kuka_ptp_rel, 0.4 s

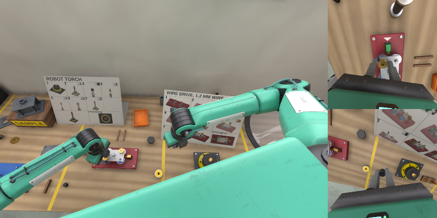R joints 58 47 -93 131 -127 84 -100, 368 -162 183, 5 1 -100, 11 -99 0, 17. L joints 38 40 -74 105 48 -82 119, 455 178 68, 0 1 -100, 83 -56 -1, 33. Torso joints 832. Base. Head -18 53. Camera 126 -23 815, 57 -19 -80, -31 -95 0

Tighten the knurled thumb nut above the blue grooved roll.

R: GRIP(0.1)
L: PTP_REL {A1 -0.24, A2 -0.04, A3 0.32, A4 0.11, A5 -0.05, A6 -0.08, A7 2.50}
L: GRIP(0.5)
